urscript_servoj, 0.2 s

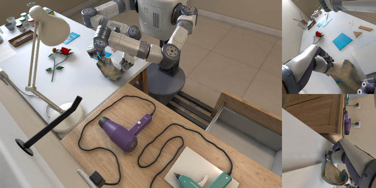R joints 92 11 -96 116 -146 86 -142, 506 68 767, 58 -35 -74, 54 84 2, 0, tips 14 42 125, 22 49 125, 6 44 70, -10 40 61, -21 40 56. L joints 83 17 -62 78 97 -82 -31, 564 -30 843, 0 -1 -100, 0 100 -1, 0, tips 14 -36 124, 25 -47 125, 7 -50 125, -10 -43 56, -22 -42 51. Torso joints 441. Base. Camera 955 670 1445, -43 -45 -78, -65 76 -8
servoj([1.6042, 0.1912, -1.6712, 2.0175, -2.5429, 1.4942, -2.4755]) # right
rq_move(255) # right
set_thumb([0.014, 0.042, 0.125]) # right
set_index([0.022, 0.049, 0.125]) # right
set_middle([0.006, 0.044, 0.070]) # right
set_ring([-0.010, 0.040, 0.061]) # right
set_little([-0.021, 0.040, 0.056]) # right
servoj([1.4494, 0.3046, -1.0765, 1.3576, 1.6993, -1.4252, -0.5450]) # left
rq_move(255) # left
set_thumb([0.014, -0.036, 0.124]) # left
set_index([0.025, -0.047, 0.125]) # left
set_middle([0.007, -0.050, 0.125]) # left
set_ring([-0.010, -0.043, 0.056]) # left
set_little([-0.022, -0.042, 0.051]) # left
set_torso([0.441])
set_base([0.000, 0.000, 0.0000])

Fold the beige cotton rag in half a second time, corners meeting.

servoj([1.5974, 0.1904, -1.6784, 2.0171, -2.5365, 1.4902, -2.4757]) # right
set_thumb([0.016, 0.055, 0.121]) # right
set_index([0.019, 0.037, 0.120]) # right
set_middle([0.006, 0.044, 0.067]) # right
set_ring([-0.010, 0.040, 0.058]) # right
set_little([-0.021, 0.040, 0.054]) # right
servoj([1.4500, 0.3037, -1.0763, 1.3546, 1.7002, -1.4262, -0.5464]) # left
rq_move(254) # left
set_thumb([0.017, -0.057, 0.116]) # left
set_index([0.021, -0.039, 0.121]) # left
set_middle([0.005, -0.040, 0.120]) # left
set_ring([-0.011, -0.043, 0.056]) # left
set_base([0.000, 0.000, 0.0001])
